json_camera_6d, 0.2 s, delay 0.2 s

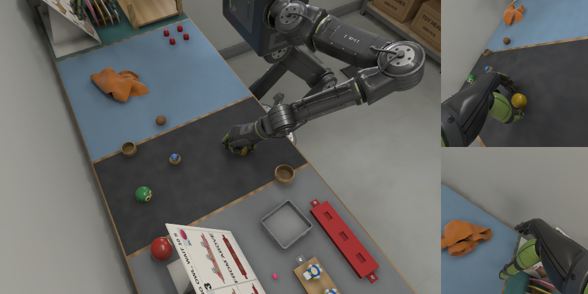R -423 -465 1053, 1 56 83, -89 38 -24, 96, tips 15 -12 123, 21 106 124, 4 106 125, -13 107 122, -28 104 102. L 66 2 996, 1 56 83, 97 19 -14, 46, tips 15 -17 124, 24 -77 125, 6 -77 125, -10 -40 66, -22 -39 60. Base. Camera 851, -1 -56 -83
{"right": {"position": [-0.423, -0.465, 1.053], "rotation": [0.454, 0.739, -0.498, -0.891, 0.382, -0.245], "gripper": 0.096, "thumb": [0.015, -0.012, 0.123], "index": [0.021, 0.106, 0.124], "middle": [0.004, 0.106, 0.125], "ring": [-0.013, 0.107, 0.122], "little": [-0.028, 0.104, 0.102]}, "left": {"position": [0.066, 0.002, 0.996], "rotation": [0.235, -0.809, 0.539, 0.972, 0.191, -0.138], "gripper": 0.046, "thumb": [0.015, -0.017, 0.124], "index": [0.024, -0.077, 0.125], "middle": [0.006, -0.077, 0.125], "ring": [-0.010, -0.040, 0.066], "little": [-0.022, -0.039, 0.060]}, "base": [0.000, 0.000, 0.000]}

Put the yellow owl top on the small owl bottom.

{"right": {"position": [-0.423, -0.465, 1.053], "rotation": [0.454, 0.739, -0.499, -0.891, 0.382, -0.245], "gripper": 0.096, "thumb": [0.015, -0.012, 0.123], "index": [0.021, 0.106, 0.124], "middle": [0.004, 0.106, 0.125], "ring": [-0.013, 0.107, 0.122], "little": [-0.028, 0.104, 0.102]}, "left": {"position": [0.066, 0.002, 0.995], "rotation": [0.235, -0.809, 0.539, 0.972, 0.191, -0.138], "gripper": 0.032, "thumb": [0.015, -0.024, 0.124], "index": [0.024, -0.069, 0.125], "middle": [0.006, -0.069, 0.125], "ring": [-0.010, -0.040, 0.065], "little": [-0.021, -0.039, 0.060]}, "base": [0.000, 0.000, 0.000]}
